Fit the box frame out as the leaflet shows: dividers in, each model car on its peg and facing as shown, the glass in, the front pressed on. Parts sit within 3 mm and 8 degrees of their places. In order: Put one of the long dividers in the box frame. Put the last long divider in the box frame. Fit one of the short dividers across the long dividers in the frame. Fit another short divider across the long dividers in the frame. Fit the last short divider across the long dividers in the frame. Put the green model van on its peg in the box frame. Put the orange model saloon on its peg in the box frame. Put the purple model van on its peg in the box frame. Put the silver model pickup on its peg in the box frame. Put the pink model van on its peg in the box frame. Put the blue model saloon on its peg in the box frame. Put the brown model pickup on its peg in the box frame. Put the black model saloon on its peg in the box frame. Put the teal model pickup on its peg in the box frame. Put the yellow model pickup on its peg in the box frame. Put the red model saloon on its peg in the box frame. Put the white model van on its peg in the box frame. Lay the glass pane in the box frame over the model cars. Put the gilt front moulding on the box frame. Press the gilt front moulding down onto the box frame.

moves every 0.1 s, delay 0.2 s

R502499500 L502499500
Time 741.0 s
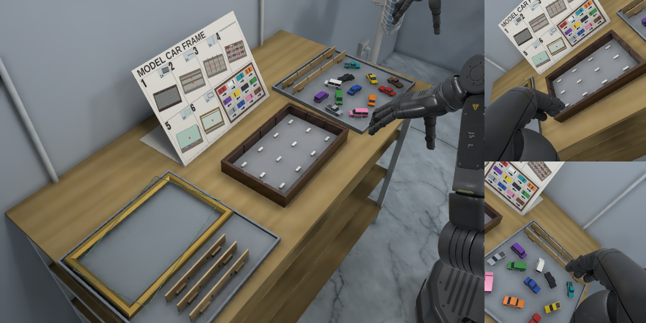C546 R618647521500600500417500555096t515488623i521606624m504606625r487607622l472604602e692649537 L585657417500600500583500444096t515512623i521394624m504394625r487393622l472396602e603667352

hold
Li501500500r500511501l500502501
L501498501i502500500m501500500r500542494l502524507
Li502500500m502500500r502563467l506554496
Lr503551448l507561468
Lr502523457l505538455
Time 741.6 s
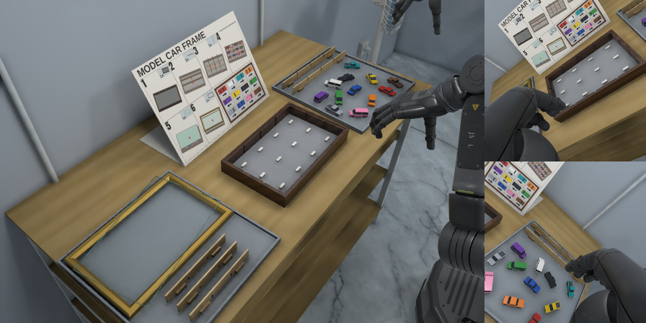C546 R618647521500600500417500555096t515488623i521606624m504606625r487607622l472604602e692649537 L585657418500600500583500444096t515512623i522395624m505394625r487423620l473411608e603667352

Ll501511465
Ll500500486
Lr500500498l500498495
Lr500500498l500499497
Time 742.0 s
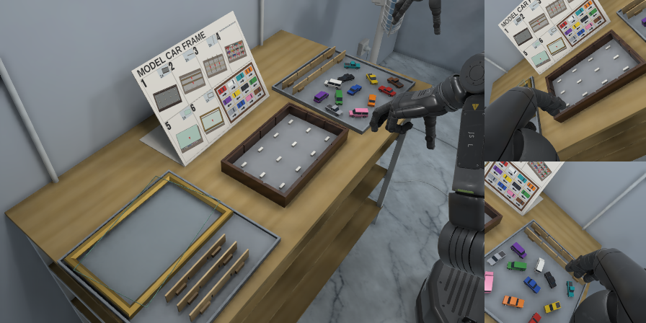C546 R618647521500600500417500555096t515488623i521606624m504606625r487607622l472604602e692649537 L585657418500600500583500444096t515512623i523394624m506394625r490461570l478462563e603667352

Ri501500500r500489501l500498501 Lr500500498
Ri502500500m501500500r500458494l502476507 Lr500500498l501500499
Ri502500500m502500500r502437467l506446496 Ll501500499
Rr503450448l507439468 Lr500500499
Rr502477457l505462455 Lr500499499
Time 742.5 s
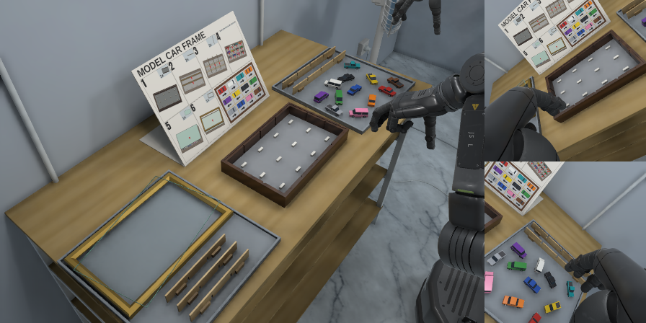C546 R618647521500600500417500555096t515488623i523605624m505606625r488562613l474576609e692649537 L585657418500600500583500444096t515512623i523394624m506394625r490461568l479461560e603667352

Rl501489465
Rl500500486 Lr500499499
Ri501498501r500501495l500501494 Li501502501
Rt500506501i500491501m500494500 Lt500494501i500509501m500506500
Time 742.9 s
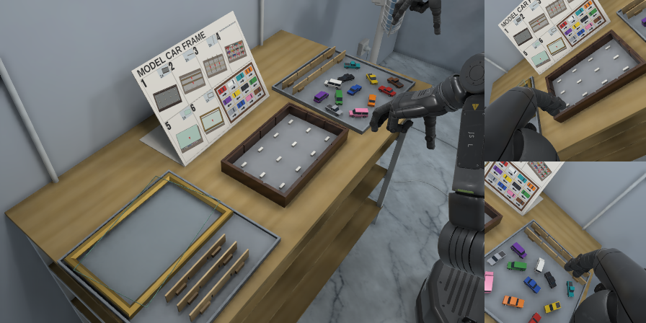C546 R618647521500600500417500555096t515488623i523606624m506606625r490539571l478538564e692649537 L585657418500600500583500444096t515512623i523394624m506394625r490460567l479461560e603667352

R501498501t500511501i500486501m500488500e502497499 L502498500t500489501i500514501m500512500
Rt500511501i500488500m500488500e503496499 Lt500489501i500512500m500512500e502497498
R502498500t500512500i500490500m500488500 Lt500488500i500510500m500512500
Rt500513500i500489500m500488500 Lt500487500i500511500m500512500
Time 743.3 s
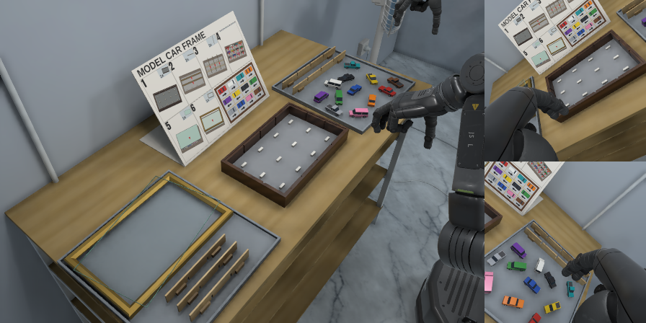C546 R618647521500600500417500555081t515498624i523592626m506596625r490540566l478539560e693648537 L585657418500600500583500444081t515502624i523408626m506404625r490460566l479461560e603666352

Rt500512500i500489500m501488500 Lt500488500i500511500m500512500
Rt500513500i500489500m501488500 Lt500487500i500511500m500512500
Rt500511500i500488500m500488500 Lt500489500i500512500m500512500
Rt500510500i500488500m500488500 Lt500490500i500512500m500512500
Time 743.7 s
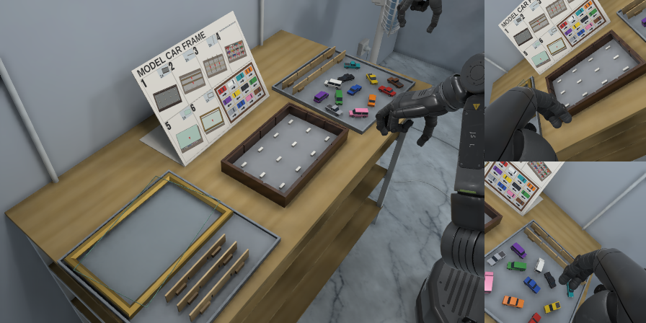C546 R618647521500600500417500555052t515512624i523579626m507581625r490540566l478539560e693647537 L585657418500600500583500444052t515488624i523421626m506419625r490460566l479461560e604666352

R503498501t500509500i500487500m500488500 L502497500t500491500i500513500m500512500
Rt500509500i500494500m500489500 L503497500t500491500i500506500m500511500
Rt500510500i500495500m500495500 Lt500490500i500505500m500505500
Rt500503499i500496499m500498499l501500499 Lt500497499i500504499m500502499
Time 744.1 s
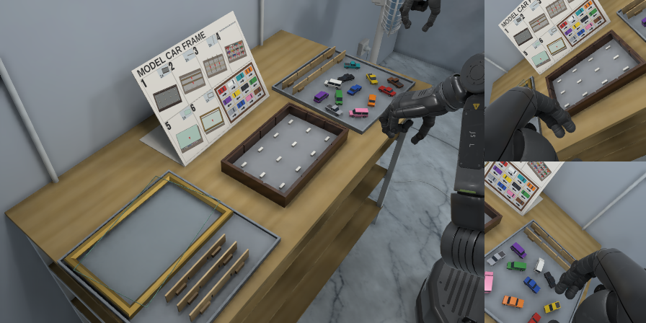C546 R618647521500600500417500555025t515524624i523564626m507566626r490540566l478539560e693647537 L585656417500600500583500444025t515476624i523436626m506434626r490460566l479461560e604666352

Rt501515495i499490497m499492496r500500498l501500498 Lt501485496i499510497m500508497r500500498l500500498
Rt500501500i500499500m500499500r500500499l501500500 Lt500499500i500501500m501500500r500500499l500501500
Rt501509498i500497499m500496499r500500499l500500499 Lt501491498i500503499m500504499r500500499l500500499
Rt502515495i499494498m500494498r500500497l500500498 L501499501t499505502i501495502m500497502r500500501l500500501
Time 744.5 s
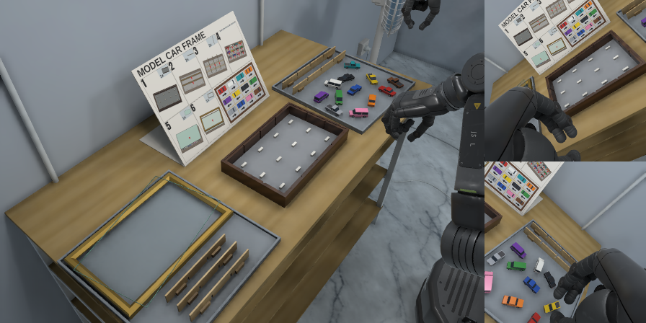C546 R618647521500600500417500555008t516535622i523557624m506560623r490540565l479539559e693647537 L585656417500600500583500444009t516465623i523443624m506440624r490460565l479461559e604666352

R501500500t500498501i500502501m500501501r500500501l500500501e500500501 L501500501i500496501e501499498
Rt499491503i501506502m500505502e501498502 Li500496501m500498501e503497496
Rl500500502 Le505494492
R502501501e504496502 Le505494492
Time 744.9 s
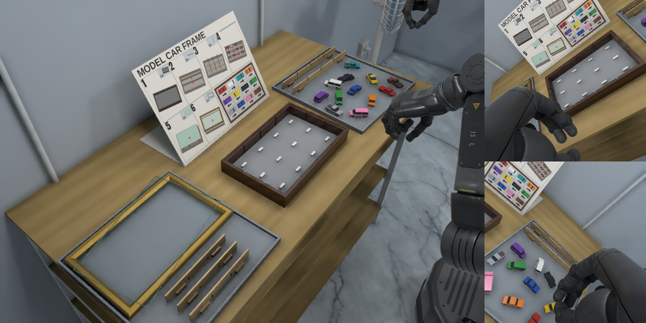C546 R618647521500600500417500555008t516537623i523559625m506560624r490540565l479539559e694647537 L585656418500600500583500444015t515468624i523438626m506438626r490460566l478461559e604665351

Re505495503 Le506493492
Re506492502 Le506491490
Re507490502 L501499501e509488488
Re507491502 Le509488488
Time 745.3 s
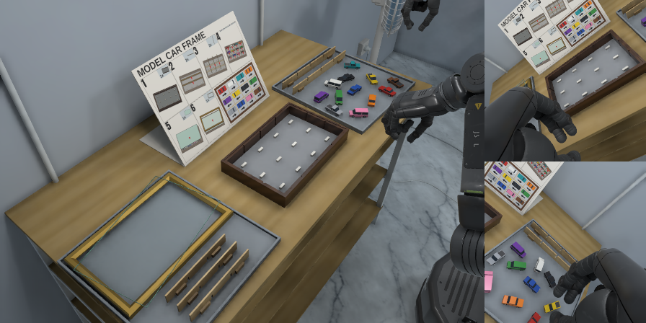C546 R618647521500600500417500555016t515532624i524562626m506563625r490540566l478539560e696644538 L585656418500600500583500444016t515469624i523438626m506438625r490460566l478461559e607662347

Re507489501 Le509487488
Re507490501 Le509486488
Re507489501 Le510486489
Re508488501 Le509485489
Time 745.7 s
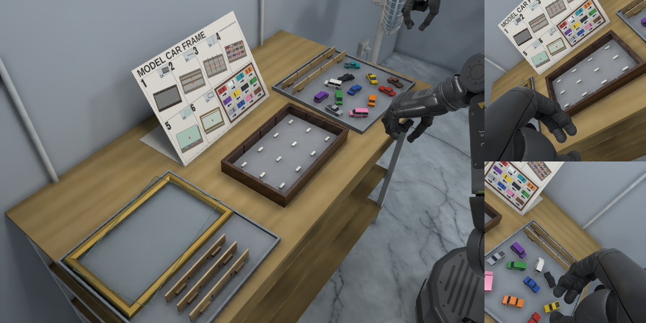C546 R618647521500600500417500555016t515531624i524562626m506563625r490540566l478539560e699640538 L585657418500600500583500444016t515469624i523438626m506438625r490460566l478461559e611656342

Re508488500 Le510485489
Re506489500 L502499500e509485491
Re505492500 Le508488493
R501499500e505491500 Le507489494
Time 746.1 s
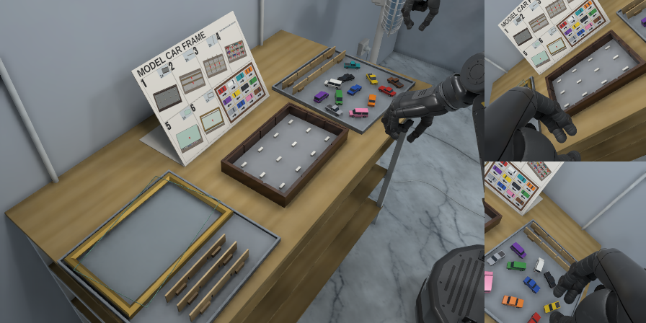C546 R618647521500600500417500555016t515531624i524562626m506563625r490540566l478539560e702635539 L585657418500600500583500444016t515469624i523438626m506438625r490460566l478461559e614650338

Re505490499 L501498500e507487493
Re506489499 Le507485493
Re505491499 Le507486494
R502499501e506489499 Le507484493
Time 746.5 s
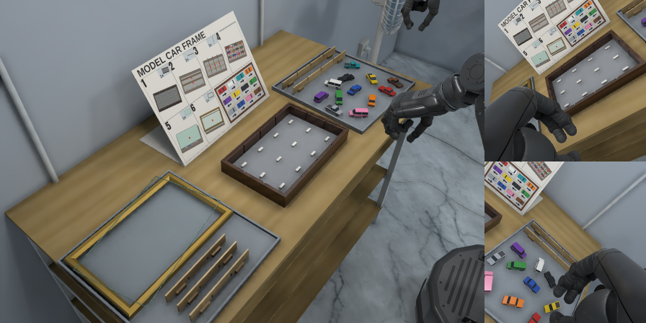C546 R618647521500600500417500555016t515531624i524562626m506563625r490540566l478539560e705631538 L585657418500600500583500444016t515469624i523438626m506438625r490460566l478461559e617645335

Re506488499 Le508483493
R502499500e506487499 Le508481493
Re506488499 L502498500e507483494
Re505489499 Le506484495
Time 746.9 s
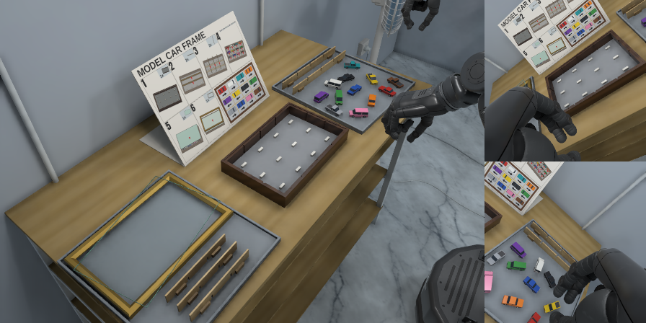C546 R618647521500600500417500555016t515531624i524562626m506563625r490540566l478539560e706627538 L585657418500600500583500444016t515469624i523438626m506438625r490460566l478461559e619640333

Re504491499 Le505487496
R502499501
Re502494500 Le503492498
R502498500 L501498500
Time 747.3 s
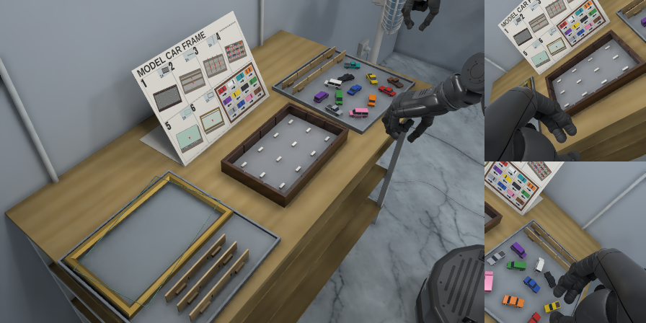C546 R618647521500600500417500555016t515531624i524562626m506563625r490540566l478539560e708623538 L585656418500600500583500444016t515469624i523438626m506438625r490460566l478461559e622634331

Re501495499 Le502493498
R502498500
hold
hold
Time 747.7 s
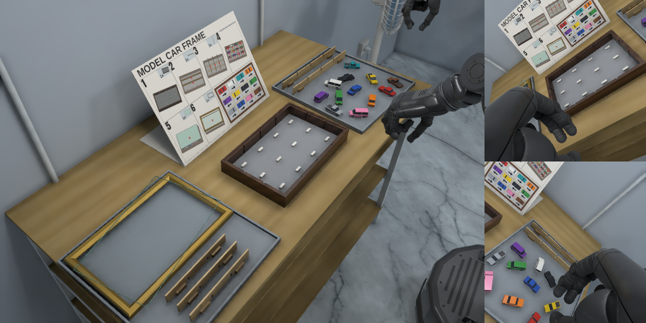C546 R618647521500600500417500555016t515531624i524562626m506563625r490540566l478539560e709621537 L585656418500600500583500444016t515469624i523438626m506438625r490460566l478461559e623631330

hold
hold
hold
B501502500
B505506500
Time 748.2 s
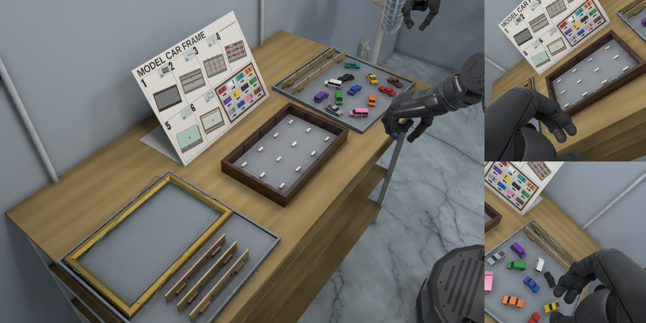C546 R618647521500600500417500555016t515531624i524562626m506563625r490540566l478539560e709621537 L585656418500600500583500444016t515469624i523438626m506438625r490460566l478461559e623631330

B510513501
B516521502
B522528502
B526534502
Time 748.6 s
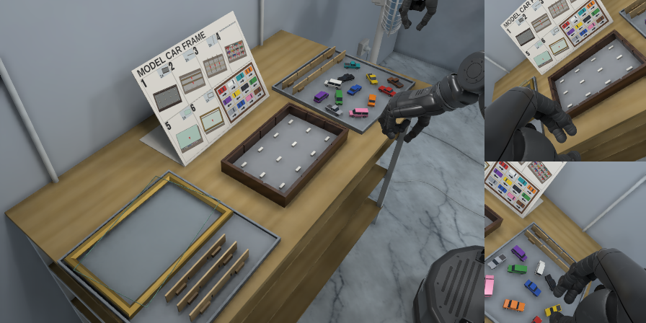C546 R615646520500600500417500555016t515531624i524562626m506563625r490540566l478539560e706621536 L582656416500600500583500444016t515469624i523438626m506438625r490460566l478461559e620631329

B530540503
B534544503
B537548503
B539551504
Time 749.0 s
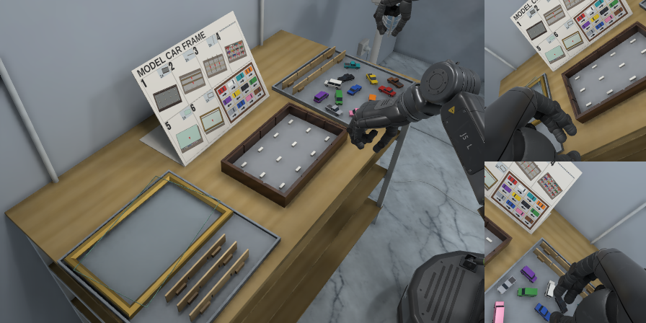C546 R591647511500600500416500554016t515531624i524562626m506563625r490540566l478539560e682621528 L559656407500600500584500445016t515469624i523438626m506438625r490460566l478461559e597631320

B541554504
B542554504
B542555504
B542556504
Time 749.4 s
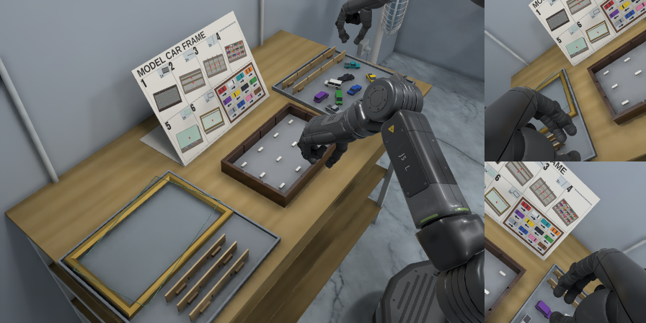C546 R562647500500600500415500553016t515531624i524562626m506563625r490540566l478539560e653621518 L531657396500600500584500446016t515469624i523438626m506438625r490460566l478461559e571631309

B540553504
B539551504
B536547503
L504497502 B534544503
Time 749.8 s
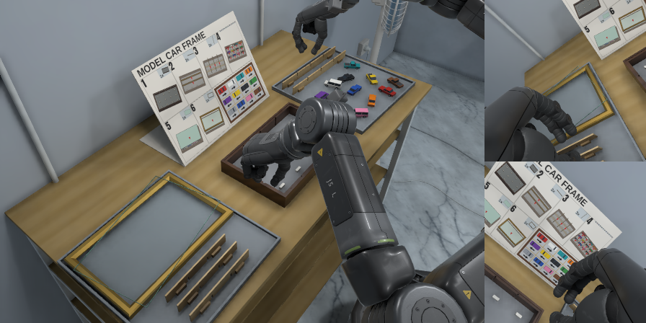C546 R533647488501600500415500552016t515531624i524562626m506563625r490540566l478539560e624621508 L504657383500600500585500447016t515469624i523438626m506438625r490460566l478461559e545631297

B530538503
B525532502
B520526501
B515520501
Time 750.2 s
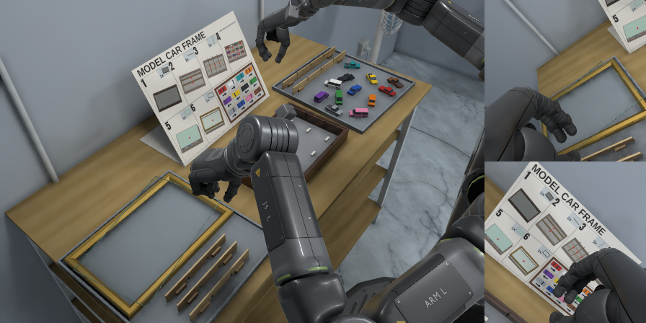C546 R514647480501600500414500552016t515531624i524562626m506563625r490540566l478539560e607621502 L485657375500600500585500448016t515469624i523438626m506438625r490460566l478461559e529631291

B509512501
B504505501
hold
hold
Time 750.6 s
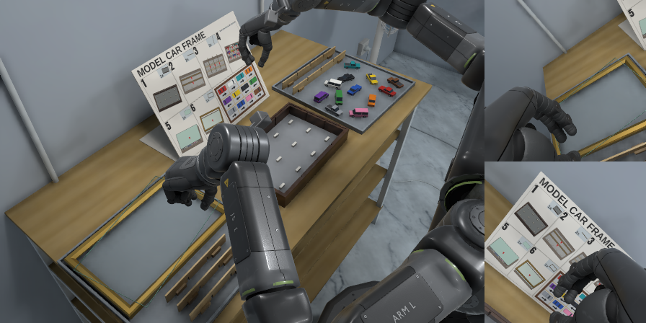C546 R505647476500600500414500551016t515531624i524562626m506563625r490540566l478539560e596621497 L477656371500600500585500448016t515469624i523438626m506438625r490460566l478461559e519631286

hold
hold
hold
R501499499499500500500
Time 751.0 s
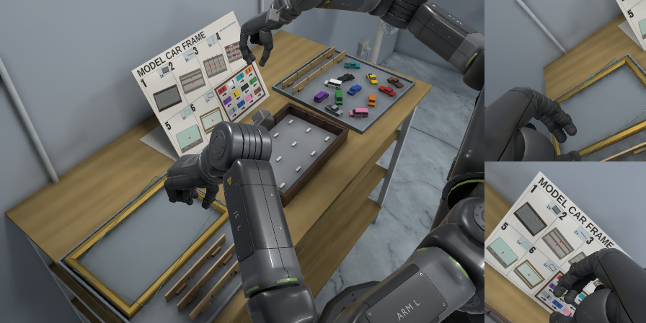C546 R506647477500600500414500552016t515531624i524562626m506563625r490540566l478539560e596621497 L477656372500600500585500448016t515469624i523438626m506438625r490460566l478461559e519631286

R502500498497500501500 L502498501
R501502495495500501500
R499504491491500501500e501502501
R497505486487500502500e501501501
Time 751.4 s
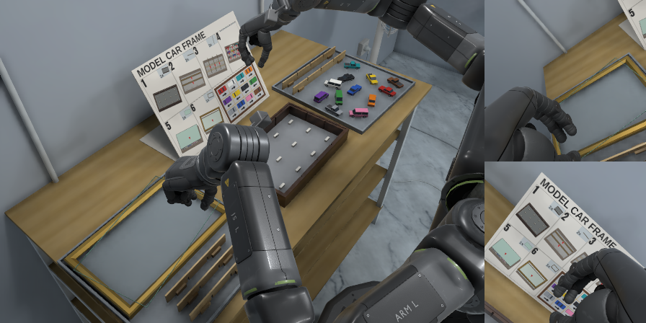C546 R506647476500600498414501551016t515531624i524562626m506563625r490540566l478539560e596621497 L477656372500600500585500448016t515469624i523438626m506438625r490460566l478461559e519631286

R497506482484501502500e503501502
R497506479481502502500e503501502
R496505476477503502500e502503502
R495502473472504502500e503506503
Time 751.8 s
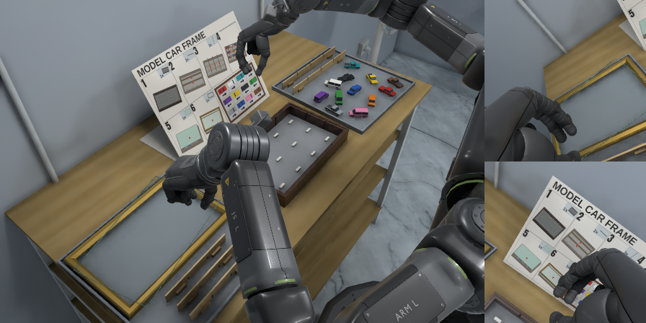C546 R504650468497597476415510551016t515531624i524562626m506563625r490540566l478539560e596622498 L477656372500600500585500448016t515469624i523438626m506438625r490460566l478461559e519631286

R495499471469505502500e503505503
R494495471466507502500e505505504
R493489471463509501500e503506503
R492484474459512500500e504508504 L502499500
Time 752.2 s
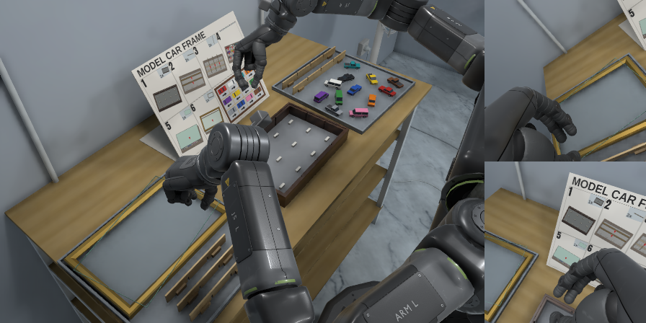C546 R501650456493583444417526549016t515531624i524562626m506563625r490540566l478539560e597623499 L477656372500600500585500448016t515469624i523438626m506438625r490460566l478461559e519631286

R490478480457514499500e504507504
R487474487454516497500e505507504
R484469496451518496500e505508504
R482467507449521494500e507508505
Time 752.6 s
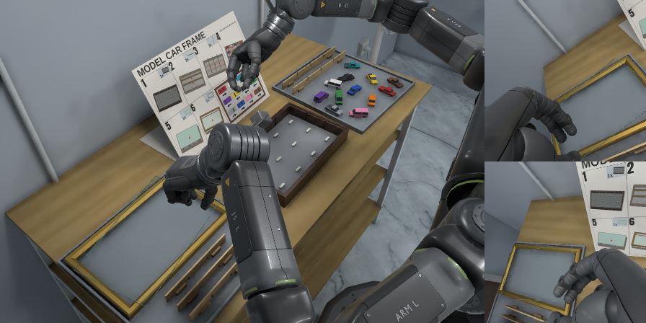C546 R495640444478533408427557538016t515531624i524562626m506563625r490540566l478539560e599626501 L477656372500600500585500448016t515469624i523438626m506438625r490460566l478461559e519631286

R480468520448523492500e507509505
R478471533446524491500e505509504
R478476545445525490500e506509504
R479484557444527489500e506509504
